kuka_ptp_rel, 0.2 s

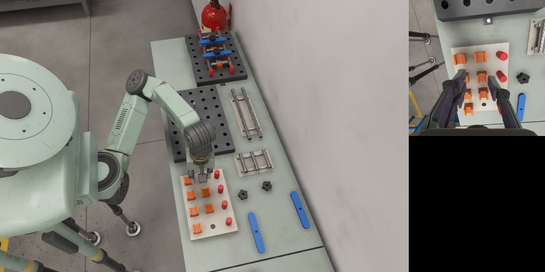R joints -66 107 57 127 55 104 25, 533 -19 123, -1 -1 -100, 99 -10 0, 41. Torso joints 581. Base. Camera 462 -431 1006, 11 54 -84, 98 -20 0

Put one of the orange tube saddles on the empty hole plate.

PTP_REL {A1 -2.24, A2 -1.14, A3 1.59, A4 -0.17, A5 2.12, A6 -0.09, A7 -0.71}
